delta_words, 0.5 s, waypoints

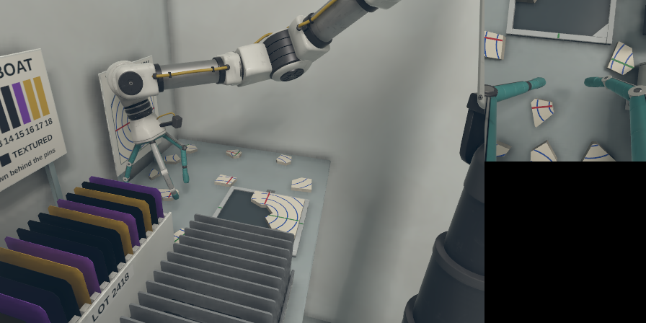R -172 474 749, 29 96 -4, -64 17 -75, 136, tips 0 -42 200, 36 21 200, -120 69 177. Base. Camera 1337, 1 47 88, 100 -1 0

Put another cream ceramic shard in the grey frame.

R left 5 down 8 near 2 cw 21 tipleft 2 open 1t500500500i500500500m500500500 B500500500
